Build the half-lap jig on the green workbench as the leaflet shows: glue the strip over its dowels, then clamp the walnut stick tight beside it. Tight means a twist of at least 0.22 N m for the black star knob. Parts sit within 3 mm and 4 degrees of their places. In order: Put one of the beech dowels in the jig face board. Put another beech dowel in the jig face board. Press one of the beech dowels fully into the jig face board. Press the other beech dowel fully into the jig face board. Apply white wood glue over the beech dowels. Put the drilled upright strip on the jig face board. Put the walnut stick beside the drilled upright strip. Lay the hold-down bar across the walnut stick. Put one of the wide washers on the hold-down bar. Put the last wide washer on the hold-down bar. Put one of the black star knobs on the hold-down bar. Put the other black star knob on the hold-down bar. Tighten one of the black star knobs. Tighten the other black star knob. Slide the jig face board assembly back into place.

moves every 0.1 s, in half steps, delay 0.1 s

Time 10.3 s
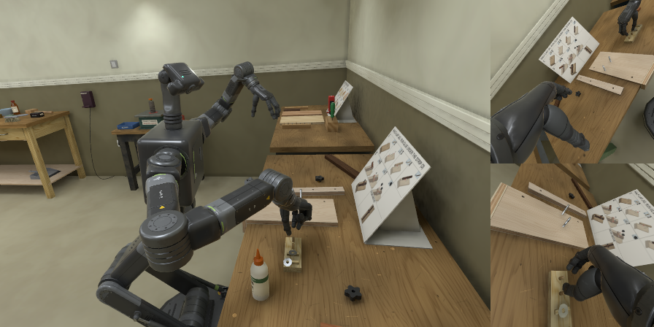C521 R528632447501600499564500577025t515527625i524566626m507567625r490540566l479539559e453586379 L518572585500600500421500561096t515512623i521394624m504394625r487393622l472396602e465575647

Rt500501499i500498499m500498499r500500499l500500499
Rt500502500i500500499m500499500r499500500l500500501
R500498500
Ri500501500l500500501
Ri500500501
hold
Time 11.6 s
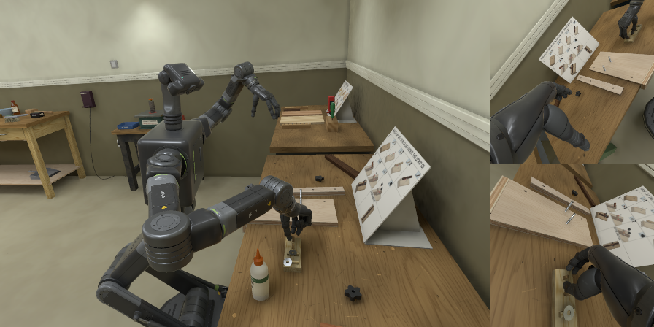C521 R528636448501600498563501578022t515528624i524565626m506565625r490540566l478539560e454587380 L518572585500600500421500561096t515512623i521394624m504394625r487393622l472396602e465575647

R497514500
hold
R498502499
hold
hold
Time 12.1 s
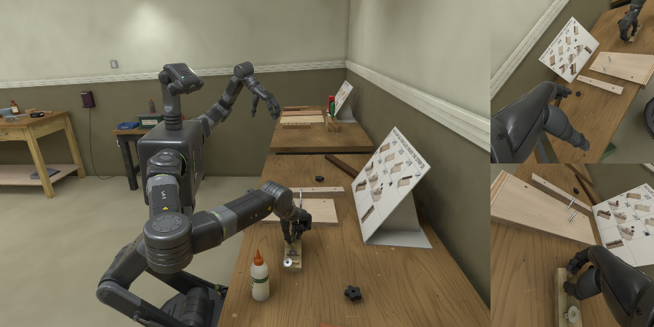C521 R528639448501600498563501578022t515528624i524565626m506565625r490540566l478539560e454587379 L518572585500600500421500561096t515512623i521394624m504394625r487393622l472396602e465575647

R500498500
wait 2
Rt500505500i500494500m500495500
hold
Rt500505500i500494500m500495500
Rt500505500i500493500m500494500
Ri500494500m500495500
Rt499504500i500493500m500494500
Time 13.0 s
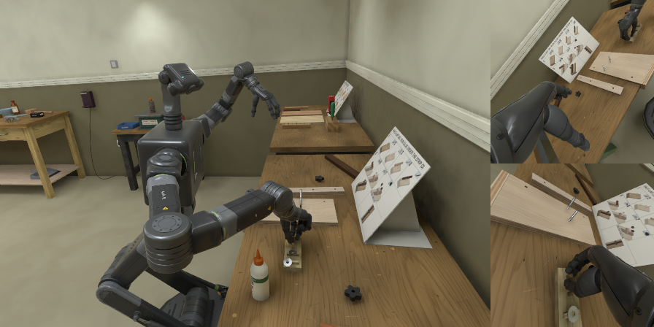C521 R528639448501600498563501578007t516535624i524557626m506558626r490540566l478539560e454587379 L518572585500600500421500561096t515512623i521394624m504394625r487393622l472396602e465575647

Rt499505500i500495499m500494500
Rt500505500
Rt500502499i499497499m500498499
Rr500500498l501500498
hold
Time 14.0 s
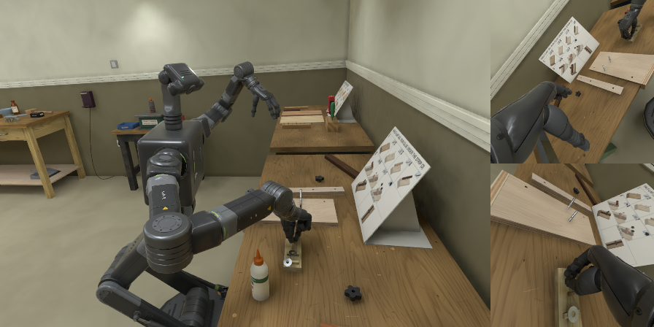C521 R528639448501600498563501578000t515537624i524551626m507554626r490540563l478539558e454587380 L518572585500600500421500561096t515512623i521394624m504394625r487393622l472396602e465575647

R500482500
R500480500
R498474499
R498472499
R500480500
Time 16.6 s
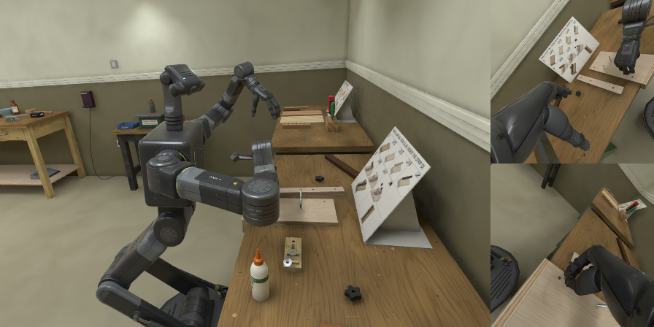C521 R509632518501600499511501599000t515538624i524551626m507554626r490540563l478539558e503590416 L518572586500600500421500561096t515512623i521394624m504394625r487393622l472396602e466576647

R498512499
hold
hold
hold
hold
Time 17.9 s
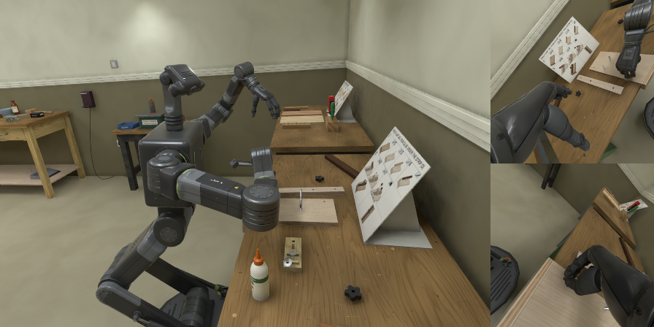C521 R509636519501600500511500599000t515538624i524551626m507554626r490540563l478539558e503592417 L518572585500600500421500561096t515512623i521394624m504394625r487393622l472396602e466576647

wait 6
R498500496
hold
hold
hold
R498500499
R501504498
R501506498
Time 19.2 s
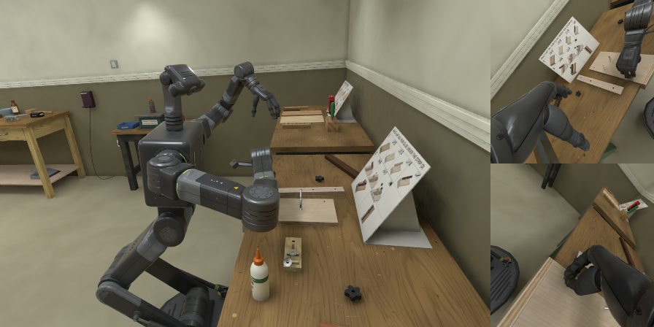C521 R509636518501600500511500599000t515538624i524551626m507554626r490540563l478539558e503593416 L518572585500600500421500561096t515512623i521394624m504394625r487393622l472396602e466576647

R498504499
R497504497
R498506499
hold
hold
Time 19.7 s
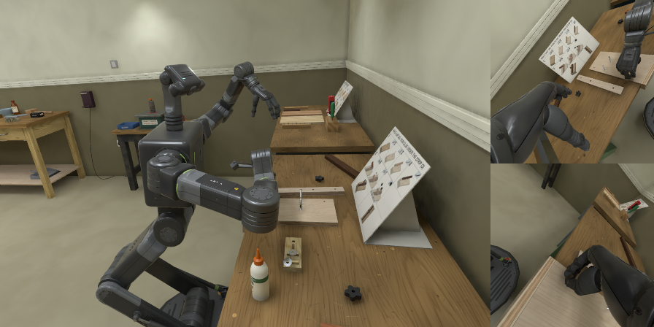C521 R509638519501600500511500599000t515538624i524550626m507553626r490540563l478539558e502594416 L518572585500600500421500561096t515512623i521394624m504394625r487393622l472396602e466576647

hold
Rt500501500i500499500
Rt500499500i500499500m500499500
Ri500501500m500501500
Rt500498500i500505501m500502500
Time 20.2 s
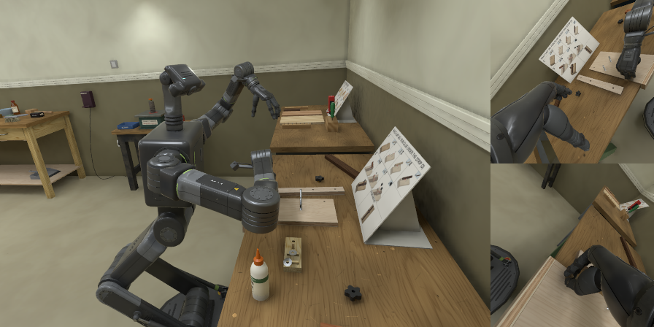C521 R509638519501600500511500599000t515537625i524550626m507553626r490540563l478539558e502594416 L518572585500600500421500561096t515512623i521394624m504394625r487393622l472396602e466576647

Rt500498500i500504500m500503500
Rt500497500i501506501m500504500
Rt500492500i501513499m500510500r500500501l500500501
Rt500491500i501519499m500511500r500500502
Rt500495500i500514499m500508500
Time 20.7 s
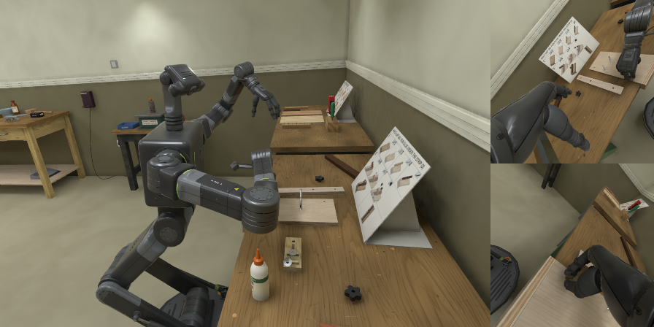C521 R509638519501600500511500599013t515531625i524556626m507561625r490540564l478539558e502594416 L518572585500600500421500561096t515512623i521394624m504394625r487393622l472396602e466576647

Ri500507500l501500501
Rr500500501
Ri500499500
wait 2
R498490499
R498478499
R497468497
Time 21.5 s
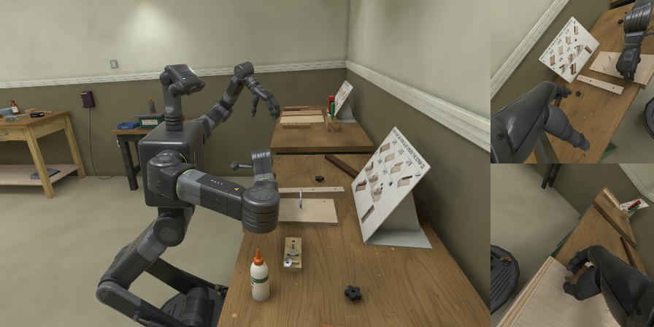C521 R509637519501600500511500599025t515527625i524566625m507567626r490540566l479539559e503593416 L518572585500600500421500561096t515512623i521394624m504394625r487393622l472396602e466576647

R496468499
R498476499
R498488499
hold
hold
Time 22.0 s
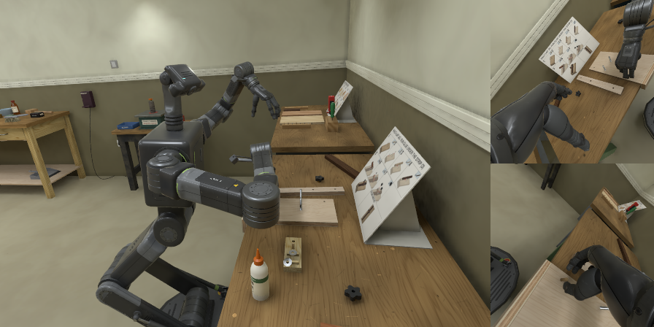C521 R509631519501600500511500599025t515527625i524566625m507567626r490540566l479539559e503590417 L518572585500600500421500561096t515512623i521394624m504394625r487393622l472396602e466576647

R500476497t500502500m500499500
R500452497t500501500i500499500
R500426497
R500408497e503444505
R501398493500504500500e500436503
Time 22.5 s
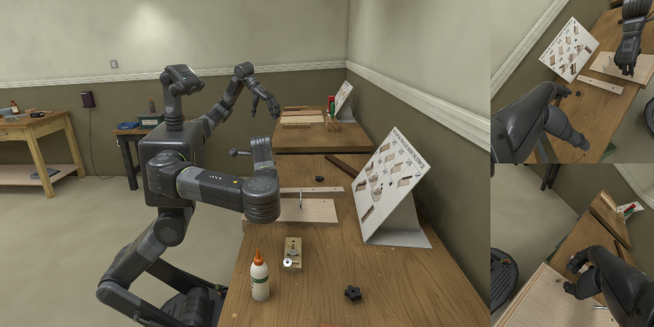C521 R509621518501600500511500599023t515528625i524566625m507566625r490540566l479539559e504583417 L518572585500600500421500561096t515512623i521394624m504394625r487393622l472396602e466576647

R504400483500508500500e494440495
R508418457500518500500
R511438433500530500500
R514466417500536500500
R517486414500538500500
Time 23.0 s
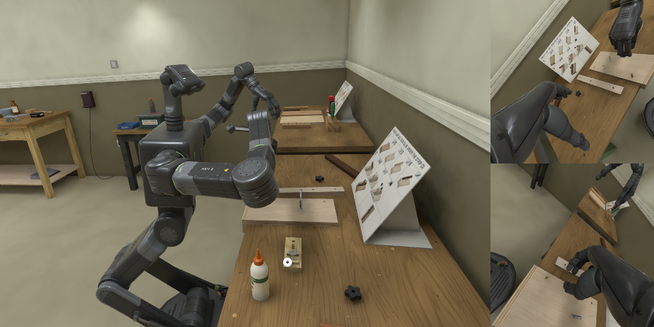C521 R511601511502600500524500597022t515528625i524565625m507566625r490540566l479539559e499573411 L518572586500600500421500561096t515512623i521394624m504394625r487393622l472396602e466576647

R517498414499538502500
R517498414499538502500
R517496414500538500500e433500442
R517496414500538500500e432500447
R515498412500538500500e433504452
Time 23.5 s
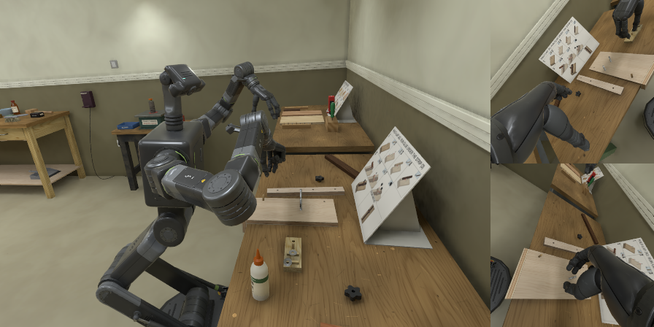C521 R516599486501600500558499581022t515528625i524565625m507566625r490540566l479539559e480573392 L518571585500600500421500561096t515512623i521394624m504394625r487393622l472396602e465575647

R517502414499538502500e436506458
R518502415500538500500e438508465
R520504416500538500500e441510470
R520508416500538500500
R522506416500536500500
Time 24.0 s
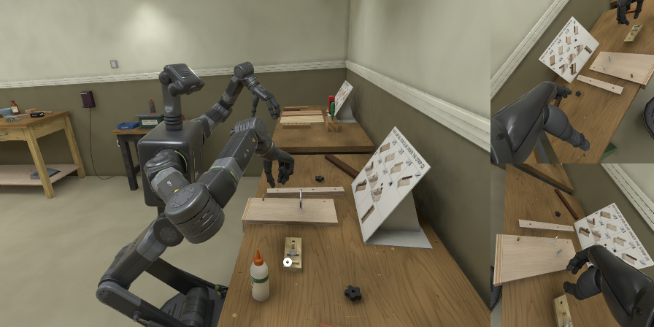C521 R520600464500600500582500557022t515528625i524565625m507566625r490540566l479539559e464576383 L518572585500600500421500561096t515512623i521394624m504394625r487393622l472396602e465575647

R521512415499538502500
R520518419499538502500
R516532427500534500500
R511546438498526499500
R505560457498518499500
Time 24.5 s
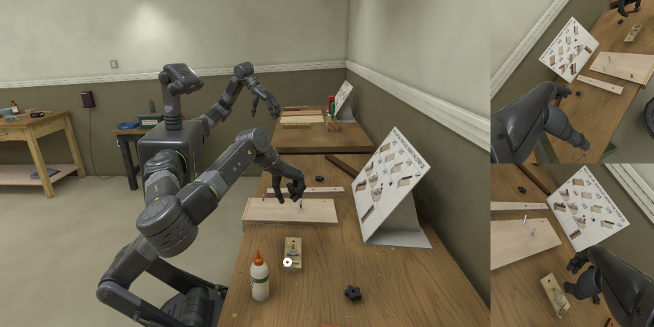C521 R525606444500600500596500528022t515528625i524565625m507566625r490540566l479539559e451579379 L518572585500600500421500561096t515512623i521394624m504394625r487393622l472396602e465575647

R503570476500510500500
R499576489500504500500
R498574496
R500566500
R503554500
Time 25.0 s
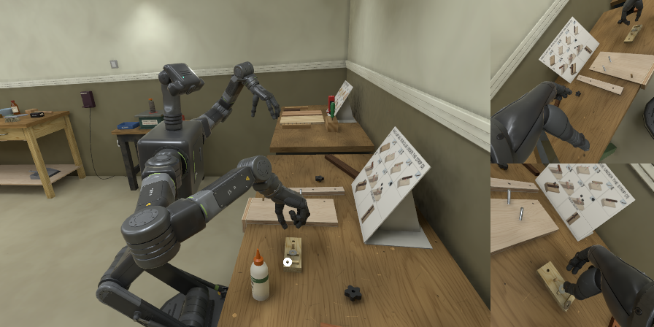C521 R525624439500600500598500522022t515528625i524565625m507566625r490540566l479539559e446583378 L518572585500600500421500561096t515512623i521394624m504394625r487393622l472396602e465575647

R503542500
R503530500
R500516500
R500504500
hold
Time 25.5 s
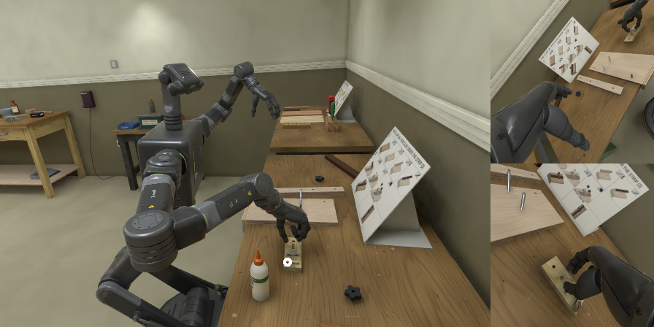C521 R526633439500600500598500522022t515528625i524565625m507566625r490540566l479539559e446584378 L518572585500600500421500561096t515512623i521394624m504394625r487393622l472396602e465575647

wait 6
R502500501
hold
hold
R500498500
hold
hold
R495498488
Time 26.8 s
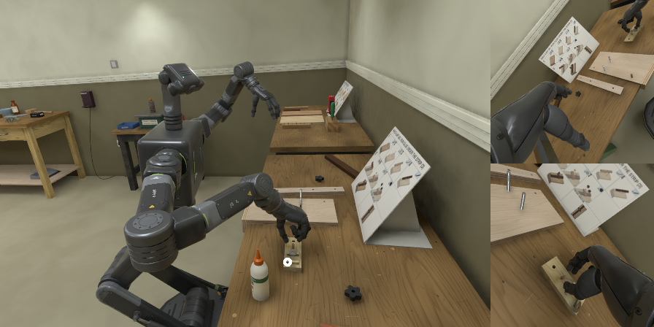C521 R526633439500600500598500522022t515528625i524565625m507566625r490540566l479539559e446584378 L518572585500600500421500561096t515512623i521394624m504394625r487393622l472396602e465575647

R491496477
R491496479
hold
hold
R500500500
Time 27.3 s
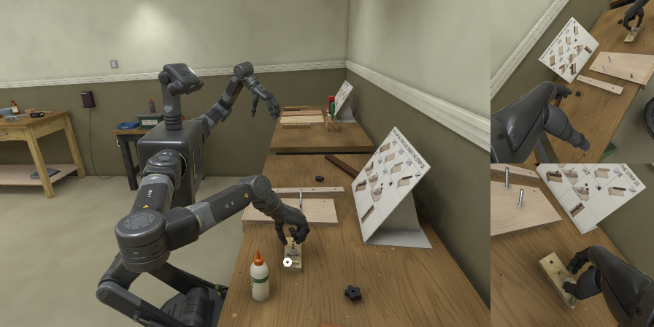C521 R525632436500600500598500522022t515528625i524565625m507566625r490540566l479539559e442584377 L518572585500600500421500561096t515512623i521394624m504394625r487393622l472396602e465575647

hold
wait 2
R502500491
R506500484500502500500
R505500485
hold
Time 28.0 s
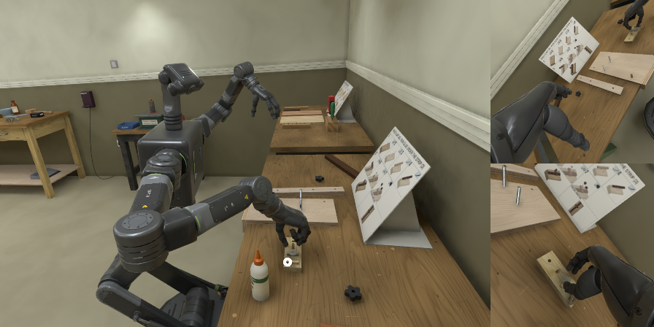C521 R525633433500600500598500521022t515528625i524565625m507566625r490540566l479539559e441583377 L518572585500600500421500561096t515512623i521394624m504394625r487393622l472396602e465575647

hold
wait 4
R502498513
R503498527500498500500
R507498532
R506500526
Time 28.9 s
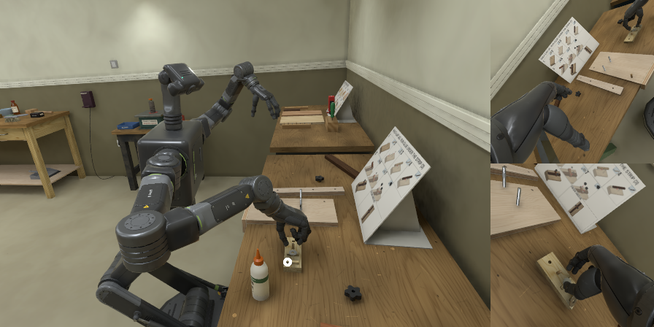C521 R525632436500600500598500522022t515528625i524565625m507566625r490540566l479539559e443584377 L518571585500600500421500561096t515512623i521394624m504394625r487393622l472396602e465575647

R504500517
hold
hold
hold
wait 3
R499510502499500502500
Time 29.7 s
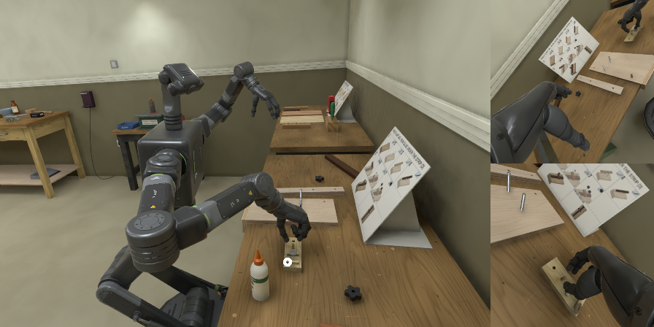C521 R526633439500600500598500522022t515528625i524565625m507566625r490540566l479539559e447585378 L518572585500600500421500561096t515512623i521394624m504394625r487393622l472396602e465575647

R496520502
R496526502
R498522499
R500516500
R500512500
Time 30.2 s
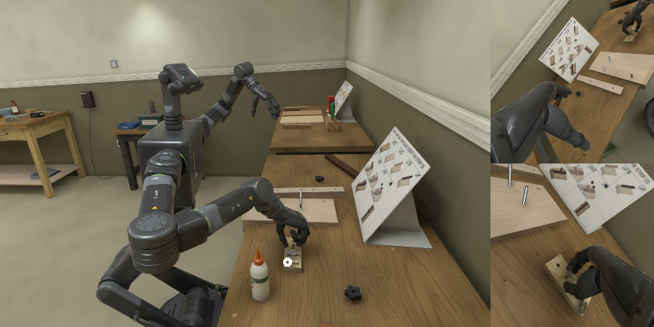C521 R526638440499600499598501522022t515528625i524565625m507566625r490540566l479539559e447586378 L518572585500600500421500561096t515512623i521394624m504394625r487393622l472396602e465575647

hold
R500502500
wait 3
Rt500505500i500495500m500495500
hold
Rt500505500i500495500m500494500
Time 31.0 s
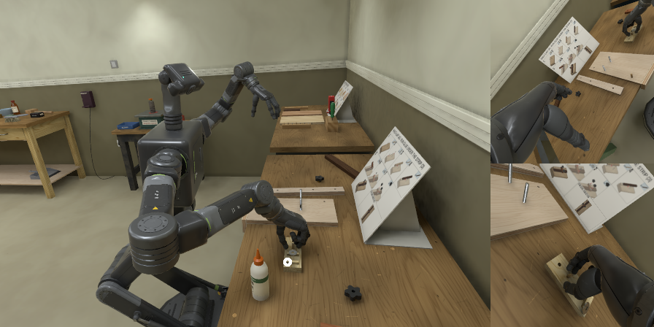C521 R526639440499600499598501522021t515529625i524564625m507565626r490540566l479539559e447586378 L518572585500600500421500561096t515512623i521394624m504394625r487393622l472396602e465575647

Rt500505500i500495500m500494500
Rt500505500i500495500m500494500
Rt500505500i500494500m500494500
Rt500505500i500494500m500494500
Rt500505500i500494500
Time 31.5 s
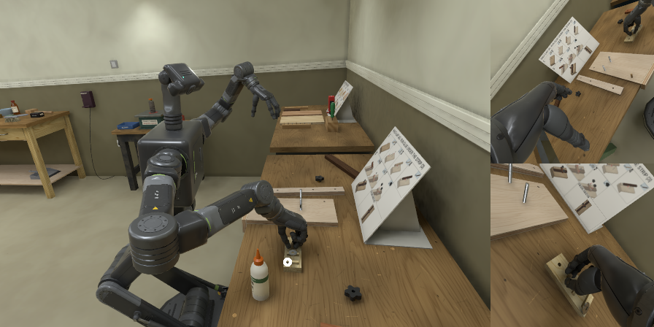C521 R526639440499600499598501522003t515538625i524555626m507555626r490540566l479539559e447586378 L518572585500600500421500561096t515512623i521394624m504394625r487393622l472396602e465575647

Rt500503499i499498499m500498499
Rr500500499l500500499
Ri499501499r500501498
Rl500500498
hold
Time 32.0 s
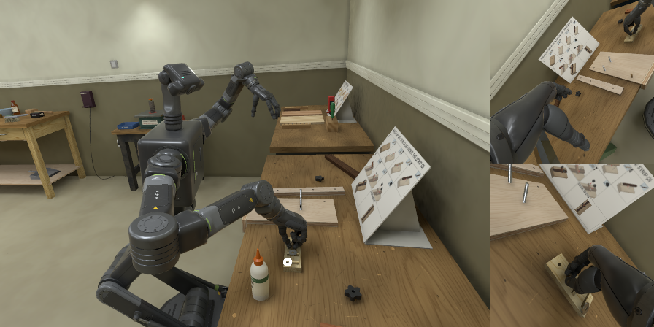C521 R526639440499600499598501522000t515539625i523554626m507554626r490540564l478539558e447586378 L518572585500600500421500561096t515512623i521394624m504394625r487393622l472396602e465575647

hold
R500492500
R499486502
R499482502
R498480499
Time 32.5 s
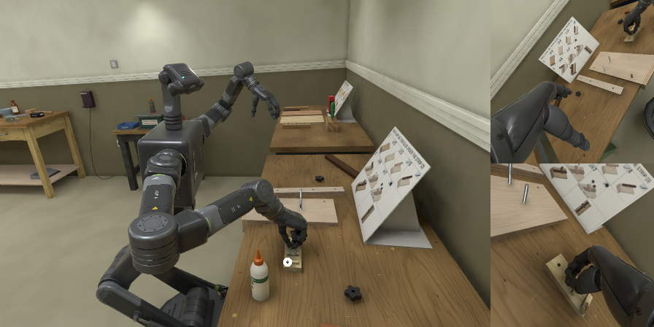C521 R526637440499600499598501522001t515539625i523555626m507554626r490541564l478539557e447586378 L518572585500600500421500561096t515512623i521394624m504394625r487393622l472396602e465575647

R500474500
R500472500
R500482500
R500492500
hold
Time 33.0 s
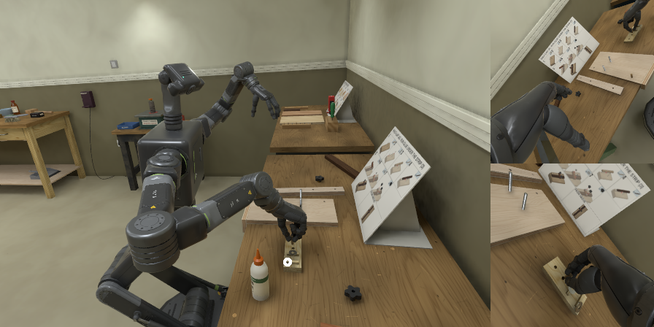C521 R525632440500600499598501522000t515539625i523555626m507554626r490541564l478539557e447585378 L518572585500600500421500561096t515512623i521394624m504394625r487393622l472396602e465575647

R500498500
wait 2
R503478505e508490499
R508458515500502500500
R527458542500506500500
R543474569500510500500
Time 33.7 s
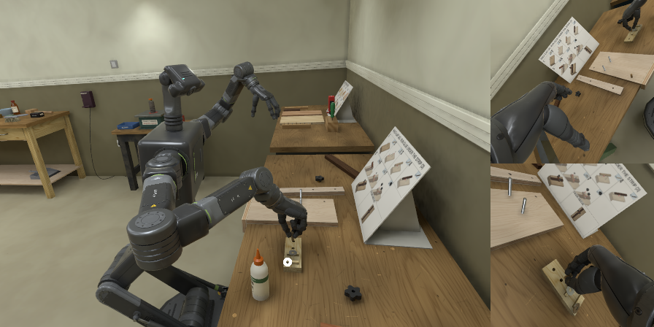C521 R527627442500600499598500521000t515539625i523555626m507554626r490541564l478539557e453583379 L518572585500600500421500561096t515512623i521394624m504394625r487393622l472396602e466576647

R554488587500514500500
R555494592500516500500
R558498595500514500500
R558498595500514500500
R556498594501516498500
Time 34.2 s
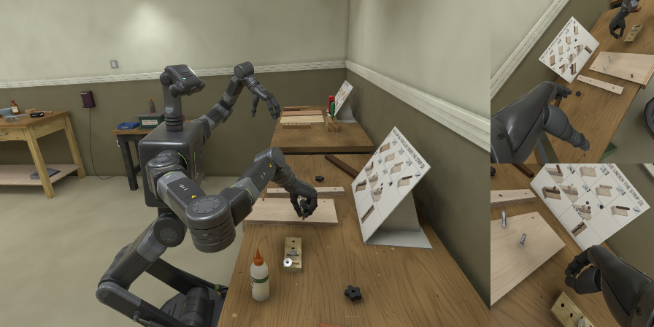C521 R540625462499600500599501510000t515539625i523555626m507554626r490541564l478539557e478583390 L518572585500600500421500561096t515512623i521394624m504394625r487393622l472396602e466576647

R556498594500516497500e591494590
R556500594498514499500e582494595
R558502592498514499500e574496598
R558508592501514498500e565502602
R556508591501514498500e556502604
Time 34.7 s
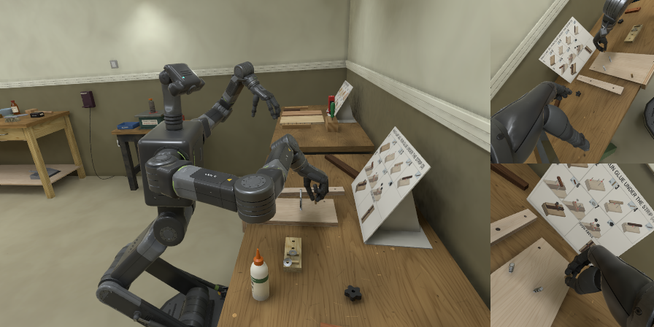C521 R556625489499600499600501496000t515539625i523555626m507554626r490541564l478539557e505583419 L518572585500600500421500561096t515512623i521394624m504394625r487393622l472396602e466576647

R552508587500514497500e544502602
R544508575500512497500
R526518546501508498500
R511530518
R503532500
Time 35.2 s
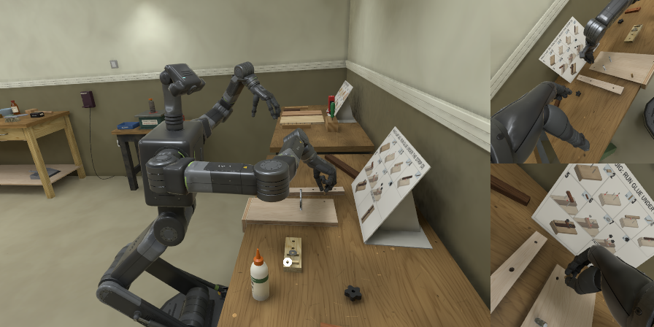C521 R567629507499600499599501486000t515539625i523555626m507554626r490541564l478539557e512584437 L518572586500600500421500561096t515512623i521394624m504394625r487393622l472396602e465575647

R498524496
R497514497
hold
hold
hold
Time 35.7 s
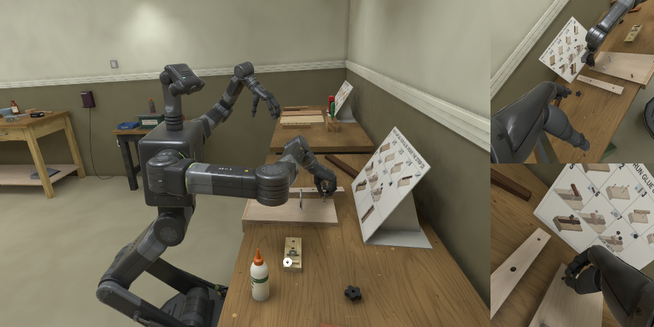C521 R568634508500600500599500486000t515539625i523555626m507554626r490541564l478539557e512587438 L518572585500600500421500561096t515512623i521394624m504394625r487393622l472396602e465575647

hold
R498496496
hold
hold
hold
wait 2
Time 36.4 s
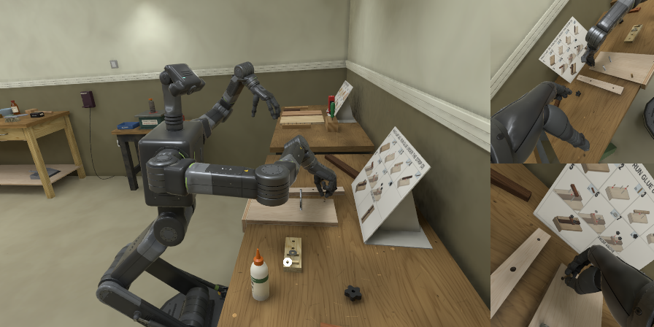C521 R568634507500600500599500486000t515539625i523555626m507554626r490541564l478539557e512587437 L518572585500600500421500561096t515512623i521394624m504394625r487393622l472396602e466575647

R497498497
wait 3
R496502502
R495508503
R495506503
hold
hold
